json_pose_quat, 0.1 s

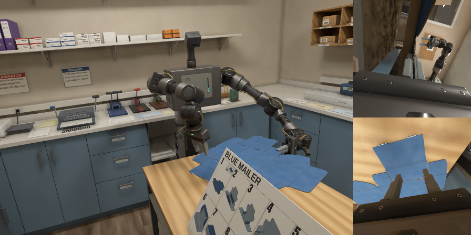R 654 -202 108, -10 24 -97, -91 -40 0, 49. L 634 252 1, 18 -98 1, 0 1 100, 2. Base. Camera 1621 -594 594, -92 27 -29, 30 95 -8
{"right": {"position": [0.654, -0.202, 0.108], "rotation": [0.072, -0.831, 0.541, 0.110], "gripper": 0.049}, "left": {"position": [0.634, 0.252, 0.001], "rotation": [0.707, 0.701, 0.063, 0.063], "gripper": 0.002}, "base": [0.000, 0.000, 0.000]}

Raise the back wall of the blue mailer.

{"right": {"position": [0.654, -0.203, 0.107], "rotation": [0.073, -0.831, 0.540, 0.111], "gripper": 0.044}, "left": {"position": [0.635, 0.252, 0.000], "rotation": [0.705, 0.704, 0.064, 0.064], "gripper": 0.000}}
